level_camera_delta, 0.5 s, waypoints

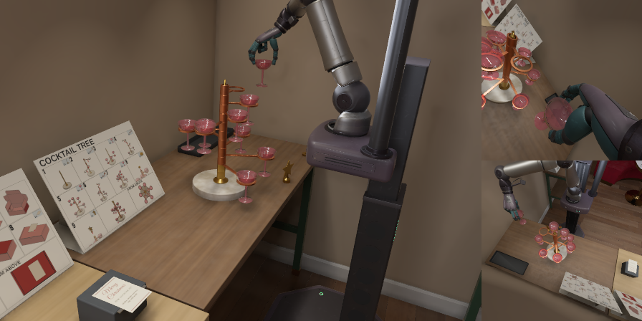R 112 318 1719, 0 100 0, -100 0 -5, 66, tips 15 7 124, 24 88 125, 6 88 126, -10 42 56, -22 42 51. Base. Camera 775, 2 41 91, 100 -6 0

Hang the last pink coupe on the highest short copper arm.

R430443394499493500485t500511500i499494500m500494500r500500500l500500500 B500500500
